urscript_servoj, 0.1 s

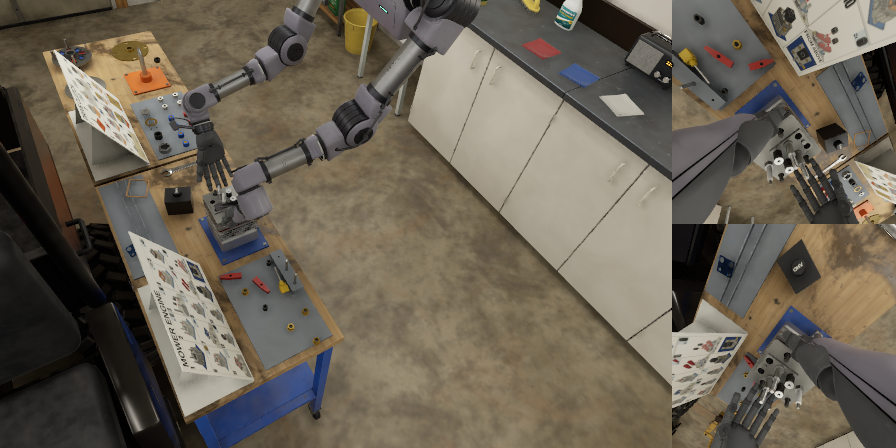R joints 27 -7 51 36 -79 85, 527 -33 232, -1 98 -20, 0 -20 -98, 23, tips 55 104 75, 30 143 97, 5 141 114, -20 144 97, -44 122 85. L joints 27 -5 51 39 -79 85, 525 48 230, 0 -98 -18, 0 -18 98, 24, tips 55 -104 75, 30 -143 97, 5 -142 113, -20 -144 98, -44 -122 86. Torso joints 802. Base. Camera 780 930 1256, -37 -50 -78, -86 50 9
servoj([0.4731, -0.1181, 0.8925, 0.6334, -1.3753, 1.4861]) # right
rq_move(194) # right
set_thumb([0.055, 0.104, 0.075]) # right
set_index([0.030, 0.143, 0.097]) # right
set_middle([0.005, 0.141, 0.114]) # right
set_ring([-0.020, 0.144, 0.097]) # right
set_little([-0.044, 0.122, 0.085]) # right
servoj([0.4650, -0.0869, 0.8970, 0.6795, -1.3811, 1.4753]) # left
rq_move(191) # left
set_thumb([0.055, -0.104, 0.075]) # left
set_index([0.030, -0.143, 0.097]) # left
set_middle([0.005, -0.142, 0.113]) # left
set_ring([-0.020, -0.144, 0.098]) # left
set_little([-0.044, -0.122, 0.086]) # left
set_torso([0.802])
set_base([0.000, 0.000, 0.0000])

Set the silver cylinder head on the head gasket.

servoj([0.4789, -0.0887, 0.8949, 0.6716, -1.3939, 1.4748]) # right
rq_move(195) # right
set_thumb([0.056, 0.104, 0.075]) # right
set_middle([0.005, 0.143, 0.112]) # right
set_ring([-0.020, 0.145, 0.098]) # right
servoj([0.4770, -0.0570, 0.8863, 0.7207, -1.3942, 1.4593]) # left
rq_move(189) # left
set_middle([0.005, -0.145, 0.111]) # left
set_little([-0.045, -0.122, 0.086]) # left
set_base([0.000, 0.000, 0.0001])
